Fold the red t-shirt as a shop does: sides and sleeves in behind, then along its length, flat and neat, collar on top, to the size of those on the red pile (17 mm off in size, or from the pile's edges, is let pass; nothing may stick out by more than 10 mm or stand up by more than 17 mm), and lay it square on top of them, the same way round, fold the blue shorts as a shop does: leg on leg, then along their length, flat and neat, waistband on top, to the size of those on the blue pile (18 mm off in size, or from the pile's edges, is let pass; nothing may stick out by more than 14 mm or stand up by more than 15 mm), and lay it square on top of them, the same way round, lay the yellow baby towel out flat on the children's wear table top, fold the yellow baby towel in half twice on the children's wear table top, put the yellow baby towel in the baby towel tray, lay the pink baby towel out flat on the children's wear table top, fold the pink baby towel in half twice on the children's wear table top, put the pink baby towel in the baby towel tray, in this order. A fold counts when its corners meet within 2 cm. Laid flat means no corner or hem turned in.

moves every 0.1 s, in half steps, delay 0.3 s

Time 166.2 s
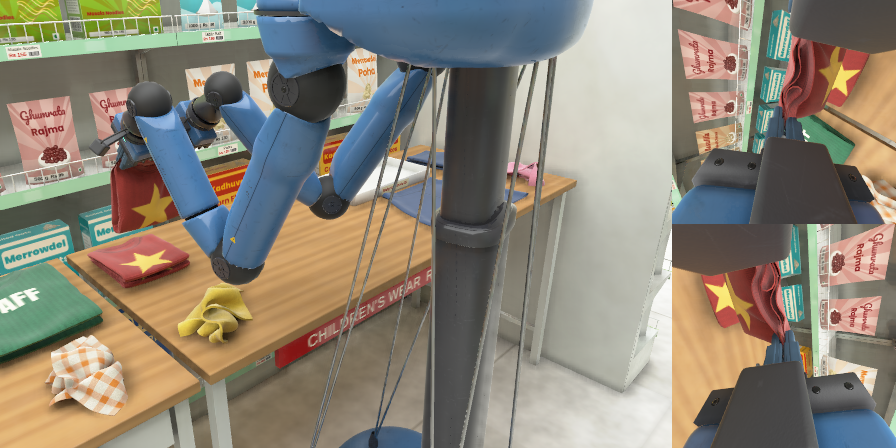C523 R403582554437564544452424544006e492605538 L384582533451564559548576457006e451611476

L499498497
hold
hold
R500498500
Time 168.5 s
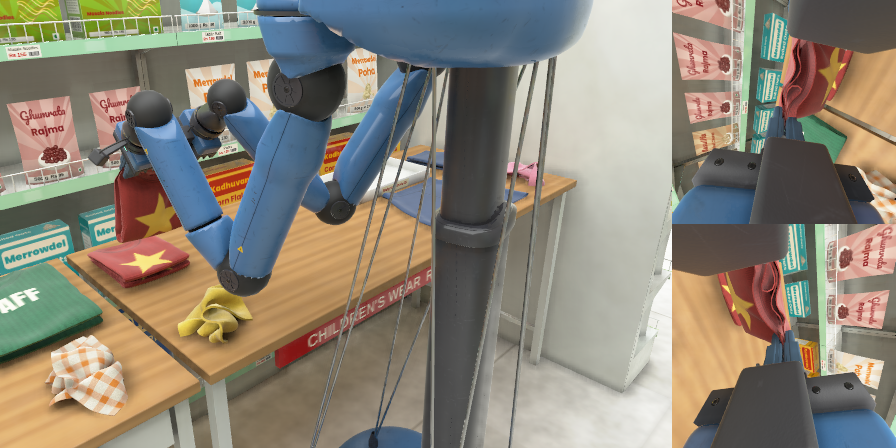C523 R409585547440565546453425546006e495606534 L389584527454565560547576454006e455613471

R500546500e506544502 L498548499e505542497
R500550500e508544503 L500550500e506544496
R500544500e504542501 L502544501e503542499
R500538500e500540500 L502538501e497538501
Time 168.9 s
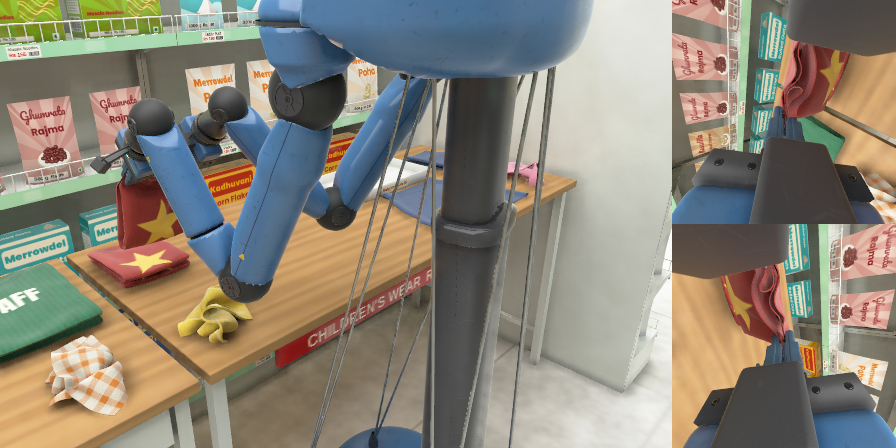C523 R409592547440565546453425546006e496614534 L389592527454565560547576454006e455620471

R500532500e496538499 L500530500e492536504
R500520500e492528497 L500518500e487528506
hold
hold
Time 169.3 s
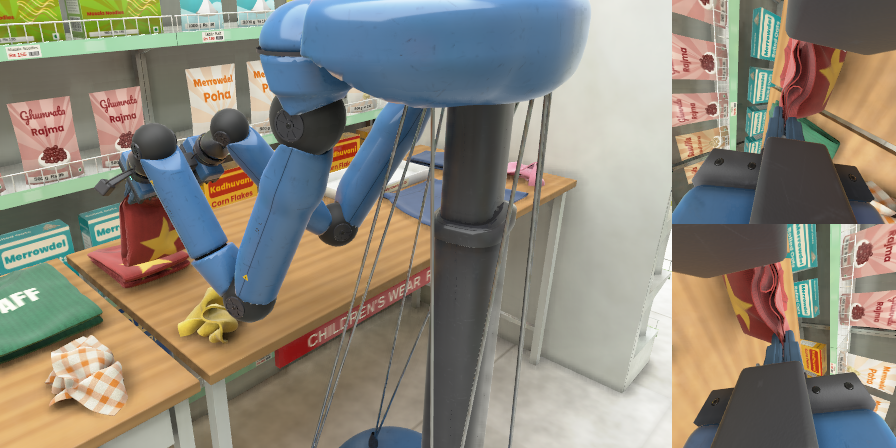C523 R409601547440565546453425546006e496623534 L389601527454565560547576454006e456629471

R503498499
hold
hold
hold
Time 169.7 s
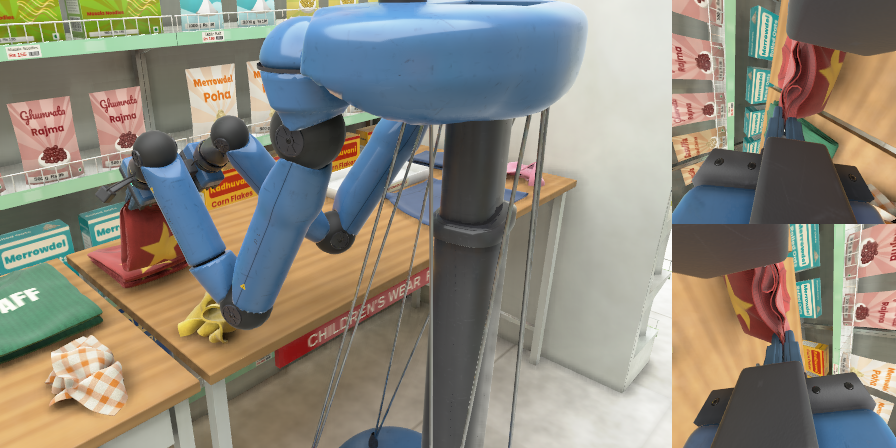C523 R409602547440565546453425546006e495624534 L389602527454565561547576454006e455631471

R499512502498500499500 L498510499498502499500
R499520504 L498520499497502497500
R498520506498500499500 L497520501497500497500
R495516509497500497500 L495516503497500497500
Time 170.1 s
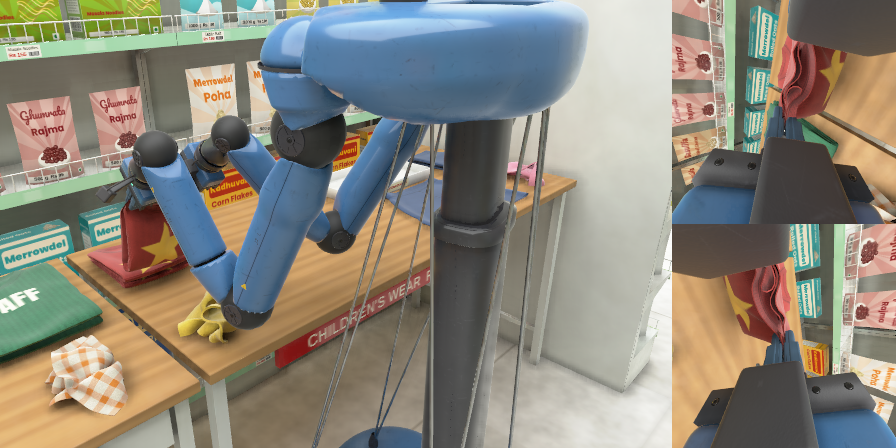C523 R409603547440565545453425546006e496624534 L389602527454565561547576454006e455631471

R489510513495500496500 L489510509497500497500
R482506517495500496500 L482506515497500497500
R476504521496500494500 L477504524495500496500
R474502527496500494500 L471502528495500496500
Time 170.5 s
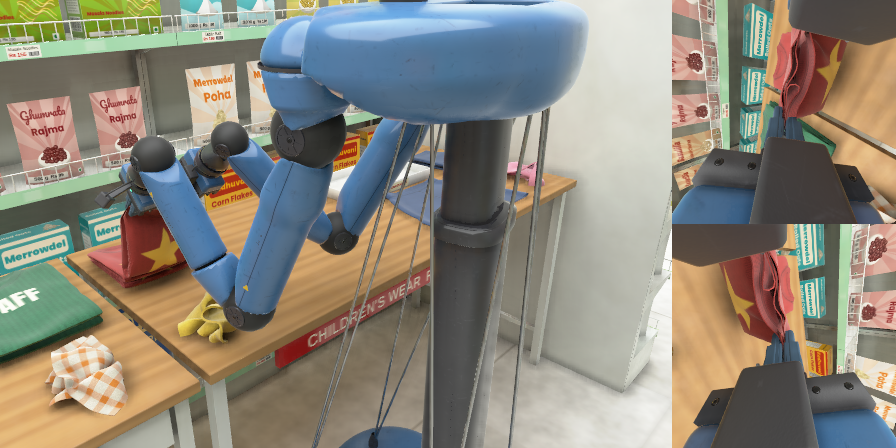C523 R408607549441567544452426548006e496625536 L387606527456567559548573452006e455631471

R473502529495500496500 L471502530496500494500
R473502529495500496500 L473504529494500494500
R476504528494500494500 L475504525494500494500
R477506526492500493500 L475504523494500494500
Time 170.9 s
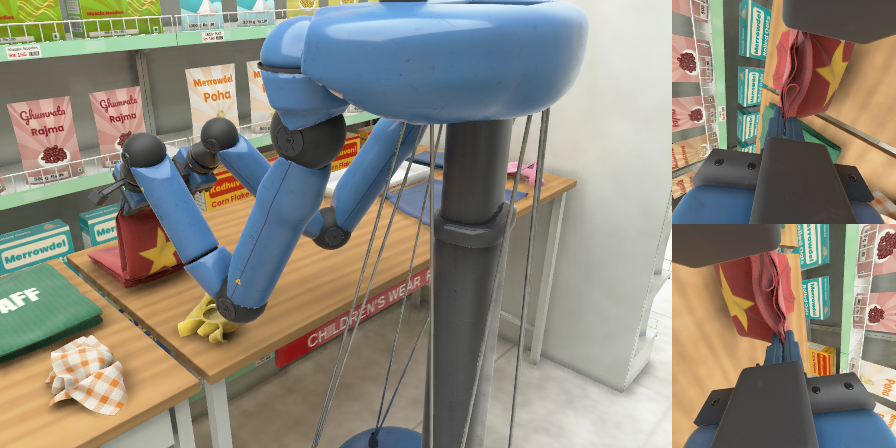C523 R401608555443571542449430551006e491622539 L381607534459571557551570450006e449628476

R477508524494500494500 L477508524494500494500
R478508522494500494500 L478510522494500494500
R478508520494500494500 L480508521493500496500
R481508519494500494500 L483508520493500496500
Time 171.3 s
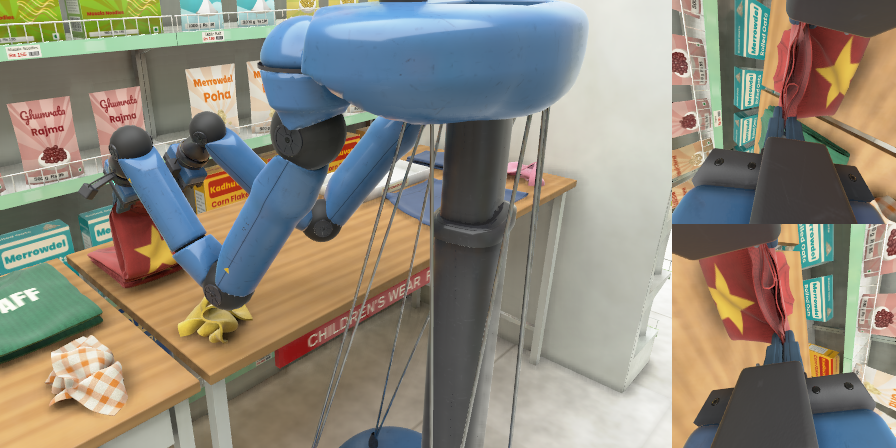C523 R396609561447576538446435554006e486619543 L375609540463576553554565446006e444623480

R484508516495500496500 L484508518496500494500
R487508515495500496500 L484508516495500496500
R487508513495500496500 L487508513495500496500
R489506509497500497500 L490504509497500497500
